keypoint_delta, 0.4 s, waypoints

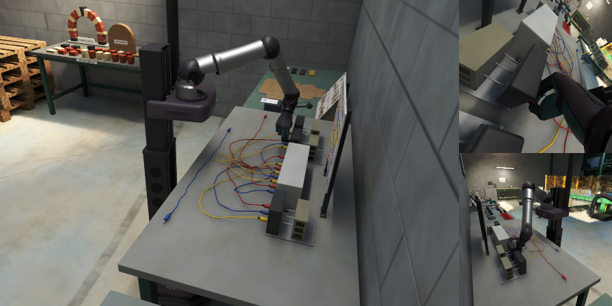R 328 803 1528, 0 100 0, -33 0 -94, 7, tips 13 33 124, 24 57 125, 6 55 125, -10 43 56, -22 42 51. Base. Camera 855, 3 51 86, 100 -5 0

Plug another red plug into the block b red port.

R516497499499501494504501508t504520493i499490496m499491496r500500500l501499501 B500500500
